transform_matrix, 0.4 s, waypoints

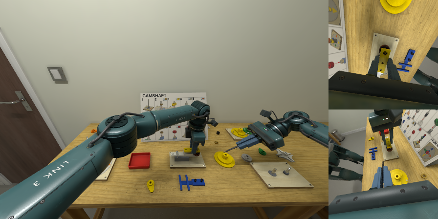R 460 -330 964, -1 82 -58, 100 0 -1, 4. L 499 -143 906, 0 0 -100, -100 1 0, 23. Base. Camera 121 -1 1312, 89 -1 -46, -1 -100 0
right matrix: 0.003 1.000 -0.006 0.460 0.575 0.003 0.818 -0.330 0.818 -0.006 -0.575 0.964; gripper: 0.004
left matrix: -0.006 -1.000 -0.001 0.499 -1.000 0.006 0.001 -0.143 -0.001 0.001 -1.000 0.906; gripper: 0.023
base: 0.000 0.000 0.000

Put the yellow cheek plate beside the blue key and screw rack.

right gripper: 0.000
left matrix: -0.006 -1.000 0.000 0.486 -1.000 0.006 0.000 -0.137 0.000 0.000 -1.000 0.918; gripper: 0.017
